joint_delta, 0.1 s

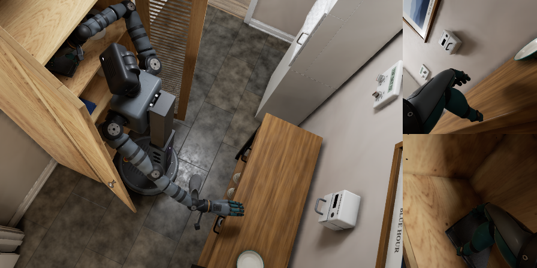R joints 125 37 -89 112 94 -71 48, 407 -15 1182, 9 2 -100, 83 55 9, 88, tips 15 -5 124, 21 99 126, 4 98 125, -12 99 122, -28 99 105. L joints -60 15 -114 11 -15 30 -55, -604 218 881, -66 -31 -68, 68 12 -72, 88, tips 15 4 125, 21 -99 126, 4 -98 125, -12 -99 122, -28 -99 105. Torso joints 743. Camera -346 549 2402, 4 -39 -92, -91 -39 13

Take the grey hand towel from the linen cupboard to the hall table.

R498499500488522484507501t500500500i500500500m500500500r500500500l500501500 L500500500499500500500499t500500500i500501500m500500500r500499500l500499500
